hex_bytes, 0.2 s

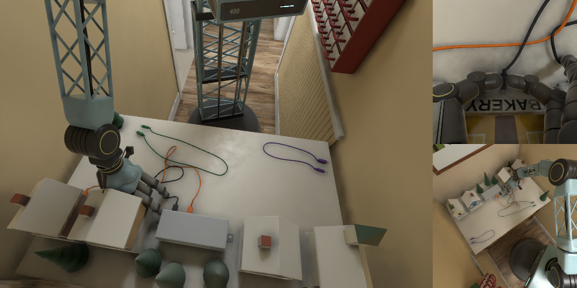R -251 654 207, 6 98 -18, 99 -8 -11, 3, tips 0 -15 159, 30 94 176, 0 11 161, -30 94 176. Base. Camera 676, 2 84 54, 100 -2 0

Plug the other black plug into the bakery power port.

7EB8007FE800800800FFF800800800800800800800800800800800800800800800
